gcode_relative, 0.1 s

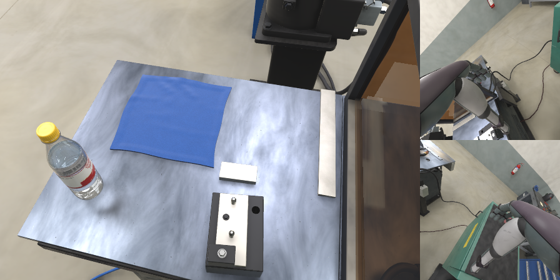R 475 -328 464, 0 0 -100, 100 0 0, 114, tips 15 -24 137, 21 109 141, 4 109 141, -13 110 136, -28 111 118. L 539 172 400, 0 0 -100, -100 0 0, 114, tips 15 24 137, 21 -109 141, 4 -109 141, -13 -110 136, -28 -111 118. Camera 518 250 639, -15 54 -83, 97 23 -2

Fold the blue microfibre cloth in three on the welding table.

T2 G91 G1 X0.2 Y0.0 Z0.1
T2 M100 (thumb) 0.0 -1.0 0.0
T2 M100 (index) 0.0 1.0 0.0
T2 M100 (middle) 0.0 1.0 0.0
T2 M100 (ring) 0.0 1.0 0.0
T2 M100 (little) 0.0 1.0 0.0
